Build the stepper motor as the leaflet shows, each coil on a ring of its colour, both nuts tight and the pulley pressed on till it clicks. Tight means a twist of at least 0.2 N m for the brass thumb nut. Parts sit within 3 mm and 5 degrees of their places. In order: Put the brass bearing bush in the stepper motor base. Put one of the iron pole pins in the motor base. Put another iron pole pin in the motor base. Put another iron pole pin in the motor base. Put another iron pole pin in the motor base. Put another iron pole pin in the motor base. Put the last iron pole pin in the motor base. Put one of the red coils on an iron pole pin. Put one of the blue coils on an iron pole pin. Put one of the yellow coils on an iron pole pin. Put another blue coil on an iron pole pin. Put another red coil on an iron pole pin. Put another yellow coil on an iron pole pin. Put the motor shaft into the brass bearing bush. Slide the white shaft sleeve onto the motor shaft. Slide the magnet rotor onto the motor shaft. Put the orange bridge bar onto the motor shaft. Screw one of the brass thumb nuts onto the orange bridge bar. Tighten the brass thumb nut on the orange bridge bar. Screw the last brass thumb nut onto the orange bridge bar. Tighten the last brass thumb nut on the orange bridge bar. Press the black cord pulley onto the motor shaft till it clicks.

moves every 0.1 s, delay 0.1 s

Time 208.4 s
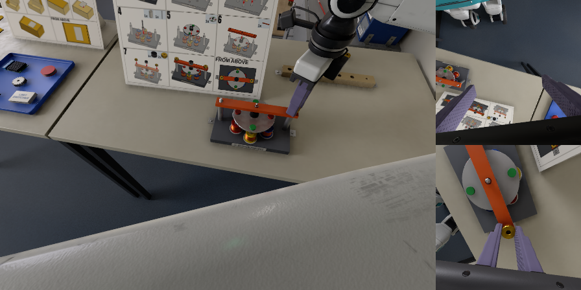C560 R551602337501600500566499575024e615536299 L435510305501600501403501476128e398478249 E486560

hold
R500500500500523500500
R500499500500546501500
R500499500500553500500
R500499500500554500500
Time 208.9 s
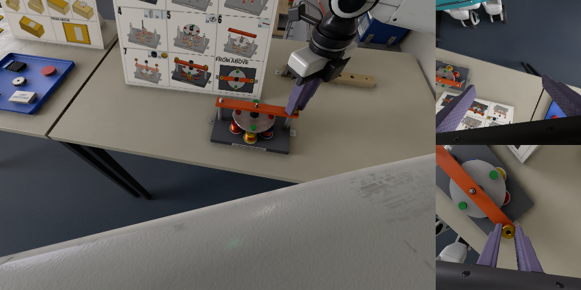C560 R551602337501600499592499539024e616537298 L435510305501600501403501476128e398478249 E486560

R500499500500555500500e499498501
R500500500500554500500
R500499500500554500500
R500499500500554500500
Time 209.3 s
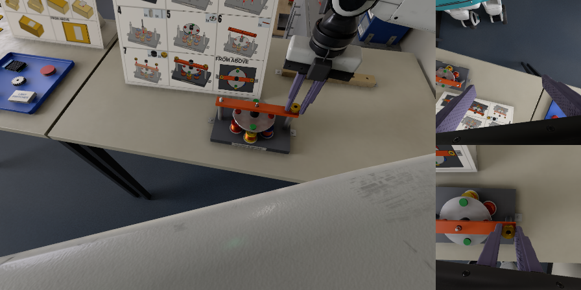C560 R551602337500600499591499459024e616536298 L435509305501600501403501476128e398478249 E486560

R500499500500554500500
R500499500500554500500e500498500
R500499500500554500500
R500499500500554500500
